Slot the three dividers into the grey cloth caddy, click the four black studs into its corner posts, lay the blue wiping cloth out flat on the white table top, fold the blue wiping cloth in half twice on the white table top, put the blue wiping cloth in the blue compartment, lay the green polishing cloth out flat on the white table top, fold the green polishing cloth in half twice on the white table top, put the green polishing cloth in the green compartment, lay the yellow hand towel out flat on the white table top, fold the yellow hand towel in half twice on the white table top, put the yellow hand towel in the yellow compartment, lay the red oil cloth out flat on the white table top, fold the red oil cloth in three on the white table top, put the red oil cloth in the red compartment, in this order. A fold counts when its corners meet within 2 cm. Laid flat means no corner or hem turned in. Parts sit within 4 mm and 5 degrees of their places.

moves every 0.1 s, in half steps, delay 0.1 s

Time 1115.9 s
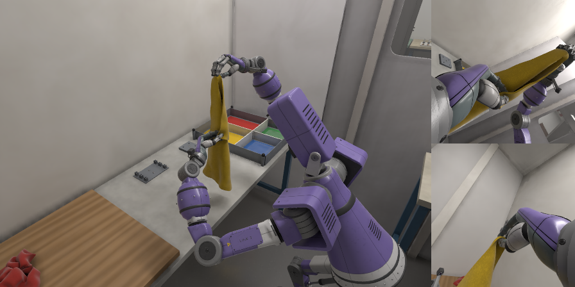C532 R500583510435548441454413480000t514543622i522557625m504554624r487552622e582643539 L501641492588477542544500410000t516458623i521443625m504445624r487447622e492694390

hold
hold
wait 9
R496498509500504500500 L498494502499496506500
R492496520500508500500 L495488503497492513500
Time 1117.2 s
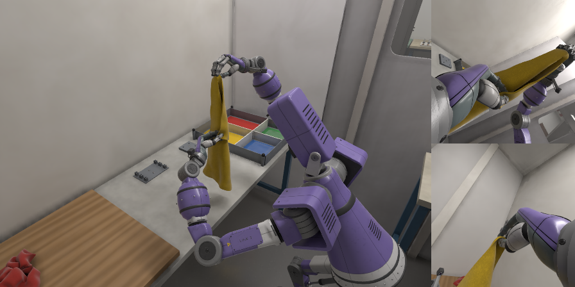C532 R500583510435548441454413480000t514543622i522557625m504554624r487552622e582643539 L501641492588477543544500410000t516458623i521443625m504445624r487448622e492694390

R491492533502514500500 L493478504497488521500
R490492539504518499500 L491472506495486526500
R489492543502520498500 L491468506496484528500e488446490
R489492543502520498500 L489466507496482528500
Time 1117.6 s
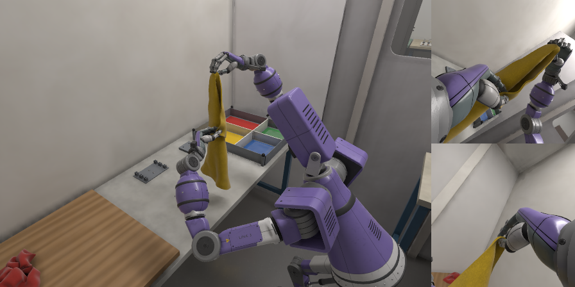C532 R498581517429549449452414484000t514543622i522557625m504554624r487552622e583640539 L499637494586493551551506414000t516458623i521443625m504445624r487448622e490687390

R489492541502520500500 L489466507496482528500
R486496540502518500500 L489466507496484528500
R487498542504520499500 L492466508496484528500
R489498541504520499500 L492468512494482528500
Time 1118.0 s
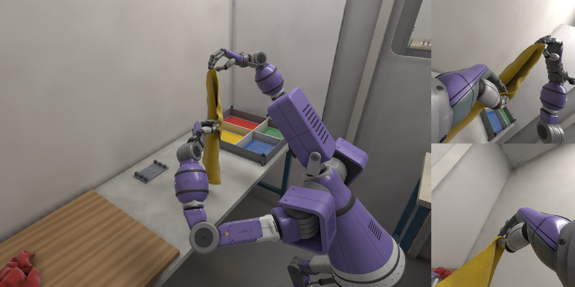C532 R495580527423550460449415490000t514543622i522557625m504554624r487552622e584637538 L497630496578512561560515421000t516458623i521443625m504445624r487448622e488676389

R488500539502520500500e513488501 L494470510494482528500
R485500536502520500500 L494470510496484528500t501486494
R487500536502520500500 L492470510496484528500
R487502536502520500500 L492470510496484528500
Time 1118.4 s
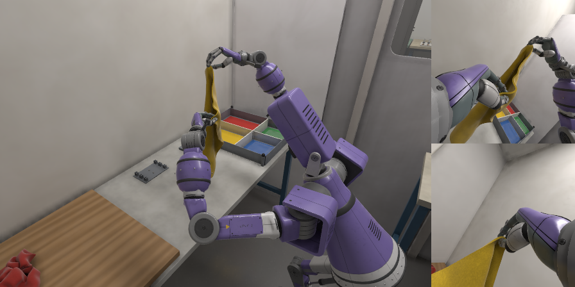C532 R492580536419552473447415496000t514543622i522557625m504554624r487552622e586635538 L495624498565530570565525428000t516458623i521443625m504445624r487448622e487666389

R487504536502518500500 L494472512496484528500
R487504536504518499500 L495474513496482528500
R485504536504520499500 L495472513496482528500
R485504536502520500500 L495472513496484528500
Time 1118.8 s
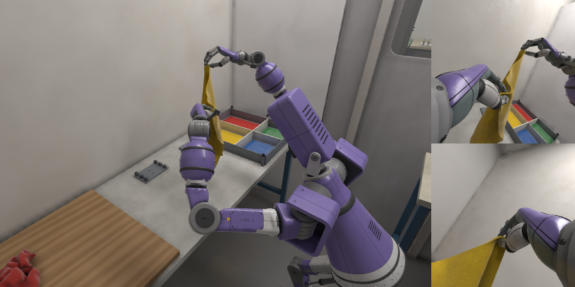C532 R489581545416553486447415502000t514543622i522557625m504554624r487552622e587634538 L492618501548544576567537436000t516458623i521443625m504445624r487448622e488657392

R487506536502520500500 L493476514496484528500e507460511
R487510536502520500500 L493476514496484528500
R487510536504520499500 L495476515496484528500
R487512536503520497500 L496476517496482528500
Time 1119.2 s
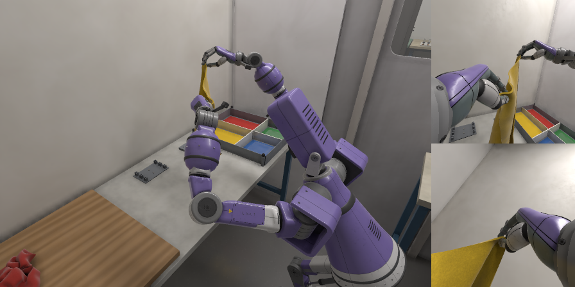C532 R486583553415553499447416509000t514543622i522557625m504554624r487552622e587633537 L490613504529555579565549442000t516458623i521443625m504446624r487448622e489649394

R487512534502518500500 L493478516496482528500
R487512532502518500500 L493478516496484528500
R484516530502520500500 L493480516496484528500
R486516528504520499500 L496482517496484528500r500501500
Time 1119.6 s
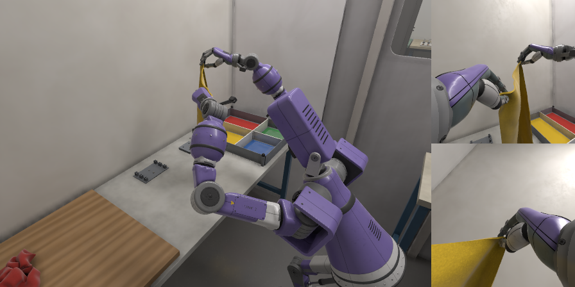C532 R483586561417554513448416515000t514543622i522556625m504554624r487552622e586633537 L488609508506561579561560448000t517458623i521443625m504446624r487448622e491643398

R488518529504520499500 L494484520496484528500
R487520532502520500500 L495482522496484528500
R485520532502518500500e497498497 L492482520496482528500
R484522530502518498500 L490482521496482528500
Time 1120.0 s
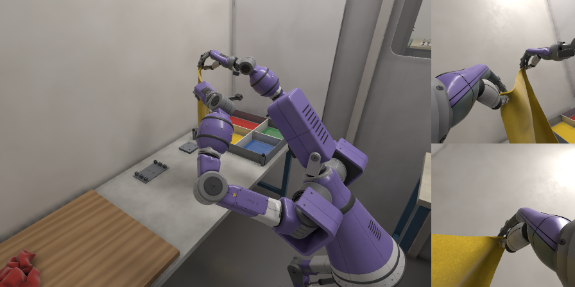C532 R480590568420554526450416521000t514543622i522556625m504554624r487552622e585633537 L486605512484563576553571453000t517458623i521443625m504446623r487448622e493637403

R486522528502520500500 L493482522496484528500
R486524528504520499500 L495484522496484528500
R486524530504520499500 L495484522496484528500
R488524529502518500500 L495486522496484528500e515476523
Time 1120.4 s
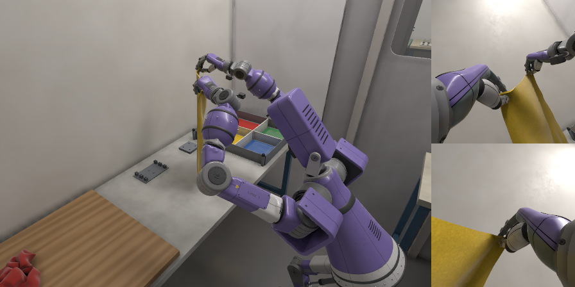C532 R477595575425554538453416526000t514543622i522556625m504555624r487552622e583634536 L483601517461559571543579457000t517458622i521443625m504446623r487448622e495633409

R489520523502514500500m501497499 L498488519497486521500
R491512516502512500500 L499490513497490515500
R495506507 L499496506500496508500
hold
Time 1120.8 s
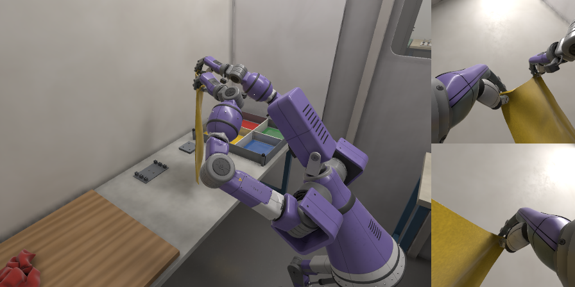C532 R475599580429554546455416530000t514544622i522557625m504555624r487552622e581635535 L482599520447555565535584458000t517458622i521443625m504446623r487448622e498629413

R500500500
hold
hold
hold
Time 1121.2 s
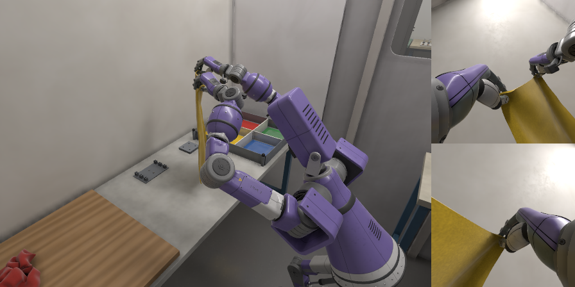C532 R475599580430554546455416530000t514544622i522557625m504555624r487552622e580635534 L482598520447554565534584458000t517458622i521443625m504446623r487448622e498629414

R498500500
hold
hold
hold
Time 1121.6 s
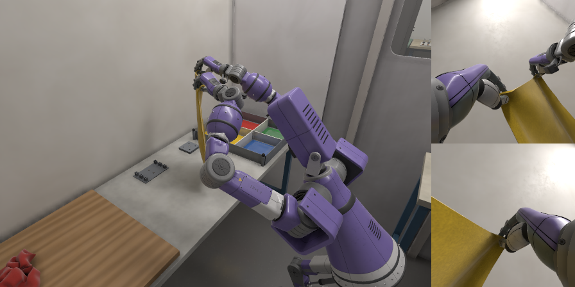C532 R475599580430554546455416530000t514544622i522557625m504555624r487552622e580635534 L482599520447554565534584458000t517458622i521443625m504446623r487448622e498629414

hold
hold
hold
hold
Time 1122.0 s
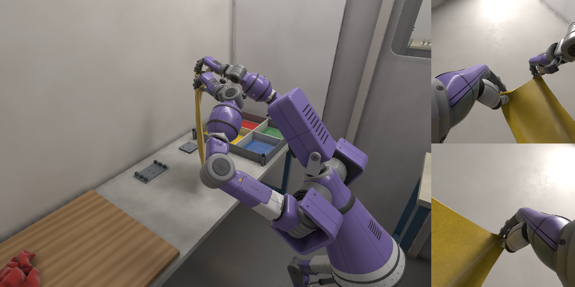C532 R475599580430554546455416530000t514544622i522556625m504555625r487552622e580635534 L482599520447554565534584458000t517458622i521443625m504446623r487448622e498629414

hold
hold
hold
hold
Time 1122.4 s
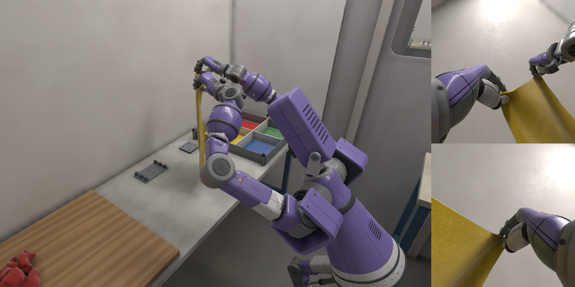C532 R475599580430554546455416530000t514544622i522557625m504555625r487552622e580635534 L482599520447554565534584458000t517458622i521443625m504446623r487448622e498629414

hold
hold
hold
hold
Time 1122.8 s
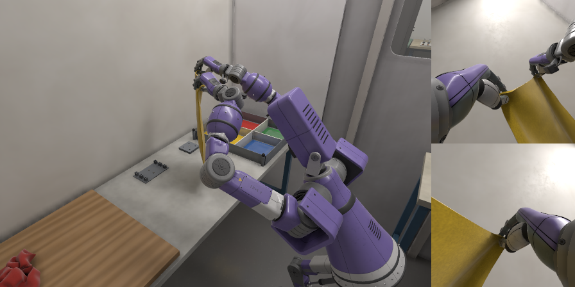C532 R475599580430554546455416530000t514544622i522557625m504555625r487552622e580635534 L482599520447554565534584458000t517458622i521443625m504446623r487448622e498629414

hold
hold
hold
hold
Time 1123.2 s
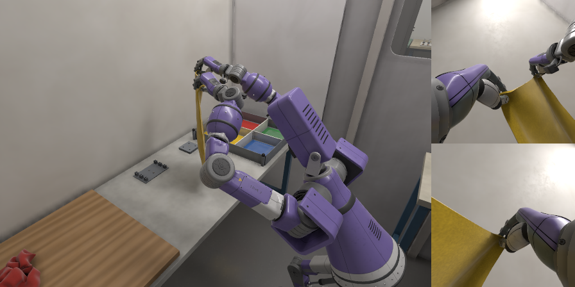C532 R475599580430554546455416530000t514544622i522557625m504555625r487552622e580635534 L482599520447554565534584458000t517458622i521443625m504446623r487448622e498629414

hold
hold
hold
hold
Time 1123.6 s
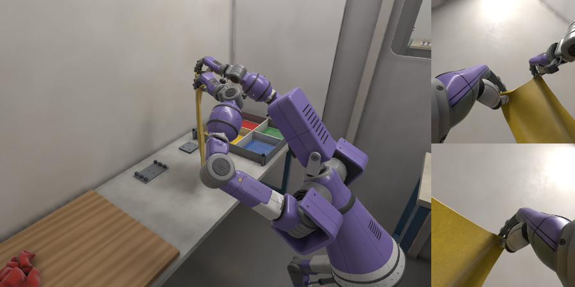C532 R475599580430554546455416530000t514544622i522557625m504555625r487552622e580635534 L482599520447554565534584458000t517458622i521443625m504446623r487448622e498629414

hold
hold
B501499504
B502497512
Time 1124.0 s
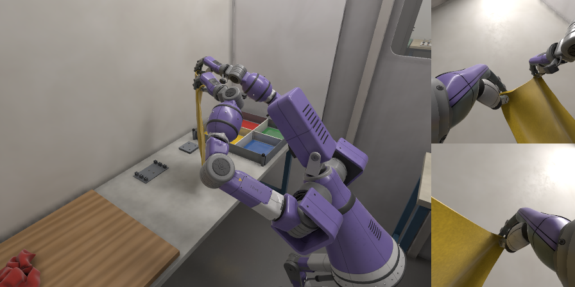C532 R475599580429554546455416530000t514544622i522557625m504555625r487552622e580635534 L482598520447554565534584458000t517458622i521443625m504446623r487448622e498629414

B503495523
B504493534
B506491544
B507489552
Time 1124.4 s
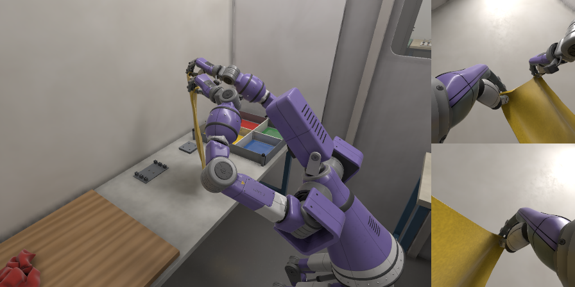C532 R463599571426554540453416526000t514544622i522557625m504555624r487552622e573635534 L475598512442554561538584461000t517458622i521443625m504446623r487448622e499629409

B508487560
B509485568
B510484573
B511484575
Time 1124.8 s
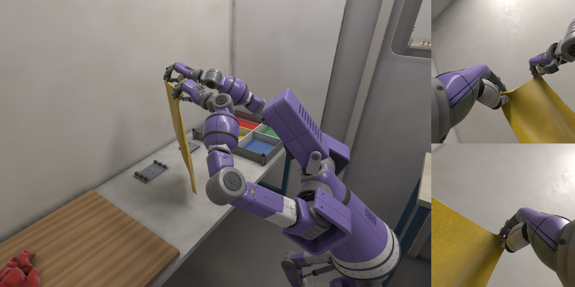C532 R438599548420554525449416516000t514544622i522557625m504555624r487552622e555635533 L461598492431554549544584469000t517458622i521443625m504446624r487448622e504629396

B511484577
B511484577
B511484576
B510484573
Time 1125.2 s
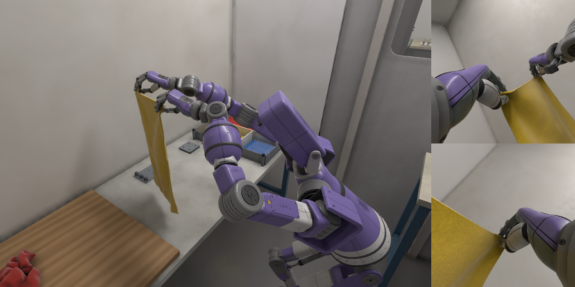C532 R414599512416554506446416504000t514544622i522557625m504555624r487552622e531635525 L449599464422554531550584481000t516458622i521443625m504445624r487448622e514629380

B509485569
B509486565
B508488558
B507490548
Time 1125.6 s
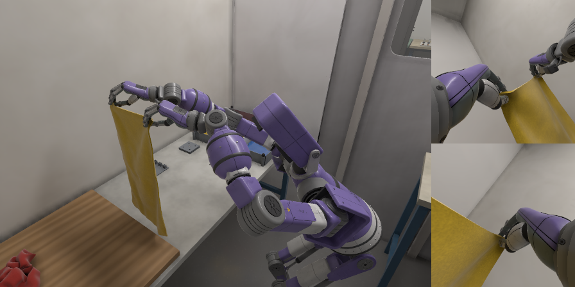C532 R400599478417554488447416493000t514544622i522557625m504555624r487552622e512635514 L445598438417554514553584491000t516458622i521443625m504445624r487448622e526629369

R500500500 B505491539
B504493528
B502496518
hold
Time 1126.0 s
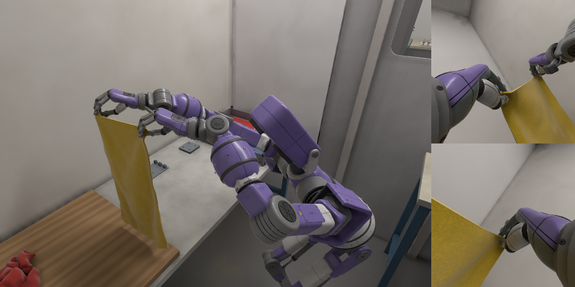C532 R396599459418554480448416487000t515544622i522557625m504555624r487552622e502635506 L445598424416554505554584497000t516458622i521443625m504445624r487448622e534629364

hold
hold
hold
hold
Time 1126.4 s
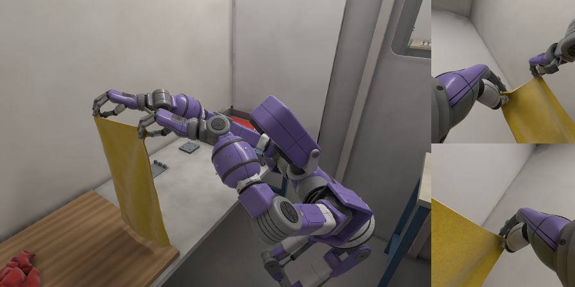C532 R396599458418554479448416487000t515544622i522557625m504555624r487552622e501635505 L445598423416554505554584497000t516458622i521443625m504445624r487448622e535629363

hold
hold
hold
hold
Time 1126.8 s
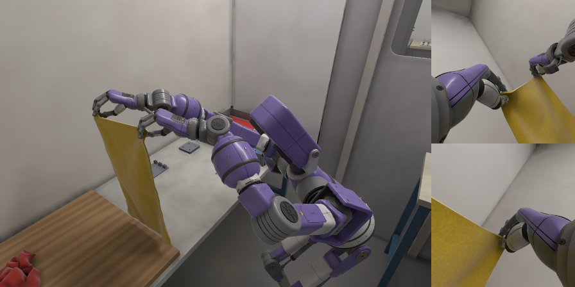C532 R396599458418554479448416487000t515544622i522557625m504555624r487552622e501635505 L445598423416554505554584497000t516458622i521443625m504445624r487448622e535629363

hold
hold
hold
hold
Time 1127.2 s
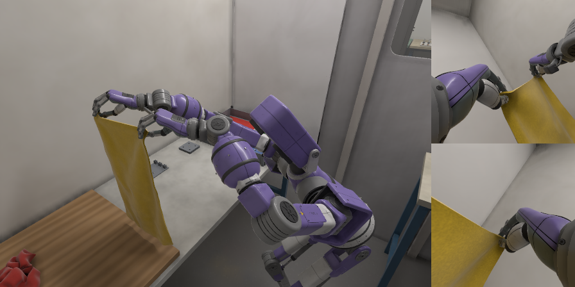C532 R396599458418554479448416487000t515544622i522557625m504555624r487552622e501635505 L445599423416554505554584497000t516458622i521443625m504445624r487448622e535629363

hold
hold
hold
hold
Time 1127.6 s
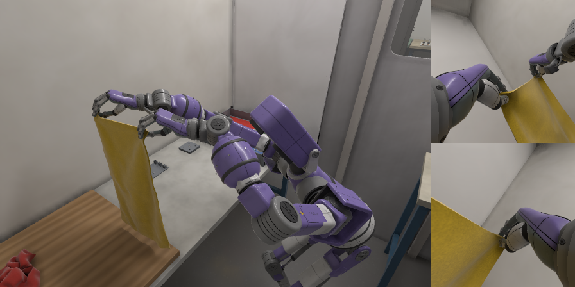C532 R396599458418554479448416487000t515544622i522557625m504555624r487552622e501635505 L445599423416554505554584497000t516458622i521443625m504445624r487448622e535629363

hold
hold
L500502500
R503506505 L503508505
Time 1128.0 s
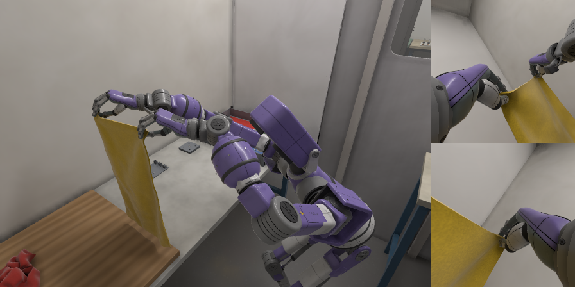C532 R396599458418554479448416487000t515544622i522557625m504555624r487552622e501635505 L445599423416554505554584497000t516458622i521443625m504445624r487448622e535629363

R507514513500500498500 L507514511500500498500
R511524520502500498500 L510522518
R513532524502500498500 L513530524499500496500
R516534525501500496500 L514534528
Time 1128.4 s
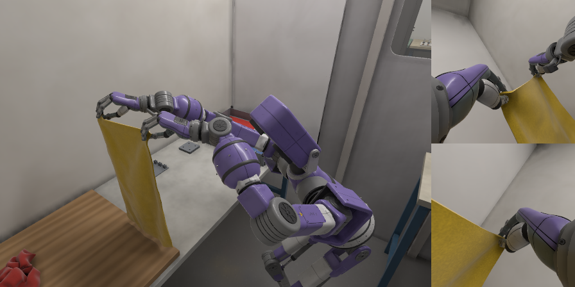C532 R398603461419555480447416486000t515544622i522557625m504555624r487552622e501637510 L447602426417555505555584497000t516458622i521443625m504445624r487448622e534630363

R518534527 L517534531499500496500
R523532532502500498500 L522534534
R525530538 L527532537500500498500e496496509
R527530539499500496500 L529532537
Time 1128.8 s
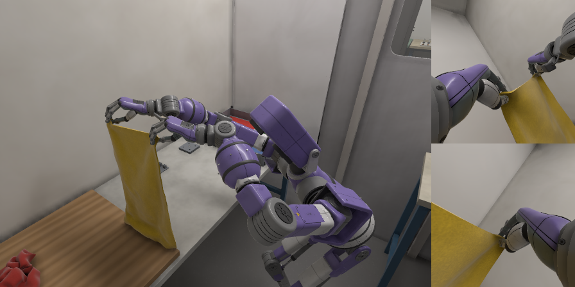C532 R402610467420556480445417486000t515544622i522557625m505555624r487552622e501643521 L451610433418557505557582497000t516458622i521443625m504445624r487448622e532631364

R529532537 L529532537499500496500
R529538537501500496500 L527538539
R527542539 L525538539499500496500
R527544539501498496500e526520552 L525542539501500496500
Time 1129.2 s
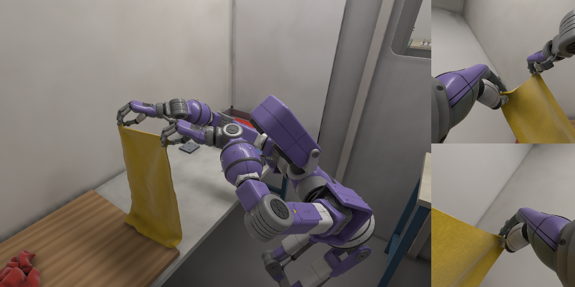C532 R408618476421558481444419486000t515544622i522557625m505555624r487552622e505648533 L457618441419558504558581497000t516458622i521443625m504445624r487448622e531631367

R527546539501498494500 L526548541501500494500e487500525
R527546539501500494500 L526550541499500494500
R527546537501500494500 L530548541499500494500
R525546538501500494500 L529548539499500494500
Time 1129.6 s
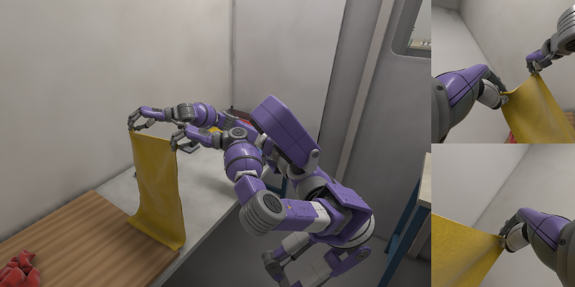C532 R415628484423561481441421485000t515544622i522557625m505555624r487552622e511653544 L463628450421561504561579497000t516458622i521443625m504445624r487448622e528632372

R528550541503500495500 L530548541499500494500e485502534
R527550539503500495500 L530548541501500494500
R527548537501498494500 L529546537
R527546537501498494500 L526546535499500496500
